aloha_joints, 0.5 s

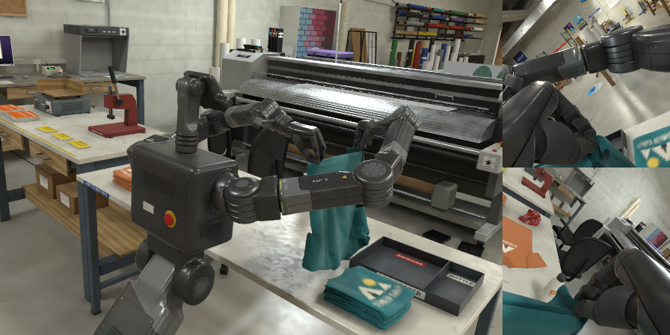R joints 111 52 -84 67 139 -70 -49, 563 -242 397, 18 40 -90, 36 83 43, 0, tips 15 42 126, 20 55 127, 2 48 126, -12 47 122, -27 49 109. L joints 107 5 -70 105 76 -45 35, 306 -243 397, 9 -50 -86, -15 85 -51, 0, tips 13 -41 125, 17 -54 126, 4 -51 125, -13 -47 122, -28 -49 109. Torso joints 280. Base. Camera -770 -941 778, 71 63 -31, 68 -74 6
[1.863, 0.087, -1.230, 1.827, 1.325, -0.789, 0.612, 0.00, 0.013, -0.041, 0.125, 0.017, -0.054, 0.126, 0.004, -0.051, 0.125, -0.013, -0.047, 0.122, -0.028, -0.049, 0.109, 1.943, 0.907, -1.469, 1.175, 2.430, -1.215, -0.853, 0.00, 0.015, 0.042, 0.126, 0.020, 0.055, 0.127, 0.002, 0.048, 0.126, -0.012, 0.047, 0.122, -0.027, 0.049, 0.109, 0.280, 0.000, 0.000, 0.000]

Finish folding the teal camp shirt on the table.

[1.782, 0.219, -1.277, 1.887, 1.413, -0.789, 0.460, 0.00, 0.019, -0.071, 0.110, 0.020, -0.035, 0.118, 0.005, -0.043, 0.121, -0.013, -0.047, 0.122, -0.028, -0.049, 0.109, 1.850, 0.797, -1.475, 1.136, 2.401, -1.150, -0.899, 0.01, 0.018, 0.076, 0.110, 0.020, 0.033, 0.118, 0.005, 0.039, 0.121, -0.012, 0.047, 0.122, -0.028, 0.048, 0.109, 0.285, 0.000, 0.000, 0.000]
